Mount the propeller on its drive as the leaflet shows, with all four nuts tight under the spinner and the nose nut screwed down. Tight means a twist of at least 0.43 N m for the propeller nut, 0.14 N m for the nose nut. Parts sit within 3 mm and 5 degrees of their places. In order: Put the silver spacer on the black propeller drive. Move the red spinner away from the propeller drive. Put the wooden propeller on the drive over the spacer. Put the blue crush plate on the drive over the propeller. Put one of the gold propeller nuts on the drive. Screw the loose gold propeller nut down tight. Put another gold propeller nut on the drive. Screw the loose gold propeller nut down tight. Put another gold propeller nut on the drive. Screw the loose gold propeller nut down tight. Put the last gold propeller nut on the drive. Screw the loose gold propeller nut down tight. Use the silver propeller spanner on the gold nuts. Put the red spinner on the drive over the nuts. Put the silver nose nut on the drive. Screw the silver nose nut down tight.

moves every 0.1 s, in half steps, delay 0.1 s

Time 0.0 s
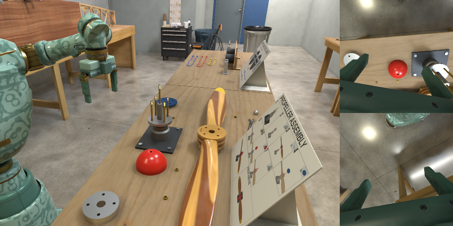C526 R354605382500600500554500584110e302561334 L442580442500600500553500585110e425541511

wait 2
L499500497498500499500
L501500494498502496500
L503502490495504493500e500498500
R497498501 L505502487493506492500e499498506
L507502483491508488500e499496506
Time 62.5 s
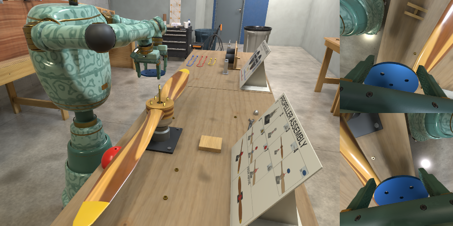C526 R477588521506598519405500530087e444531445 L483588546497598481599500484088e483548628

R518460395 L514458386
R518466395 L516466387496500500500
R518474395 L517474385
R518482391500500500500e448486457 L518482382
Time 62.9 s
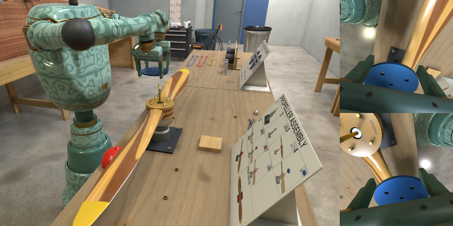C526 R481581499506598519404500529087e432527431 L486580524496598481599501484088e487542605

R518490391 L517488381
R518496395 L514496386
R514500409 L510500400
R512500426 L508502417
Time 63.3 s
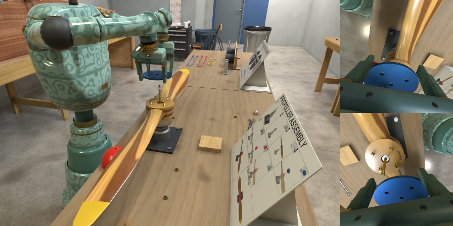C526 R484579476506598519404500529087e422525423 L490578501496598481599501484088e484538582

R509502452 L505506443
R506506473 L502508464
R502508492 L498508483
R500508500 L498506492
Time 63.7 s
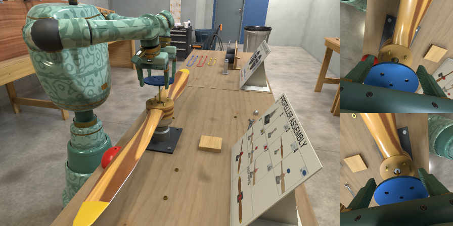C526 R486580464506598519404500529087e418526421 L492580488496598480599501485088e479537570

hold
R500500504
hold
L497498498
hold
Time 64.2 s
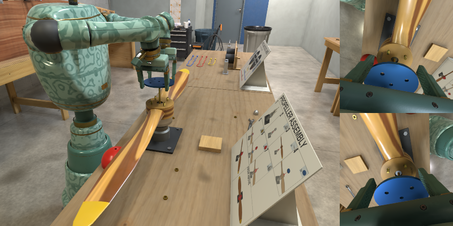C526 R486581463506598519404500529087e418527421 L492581488497598480599500484088e479538569

R500498504501500498500
R502500505 L497500498500500500500
R502502505504498498500 L497502498501498498500
R503504506 L497502498501498498500
R502508505504498498500 L497504498501498498500
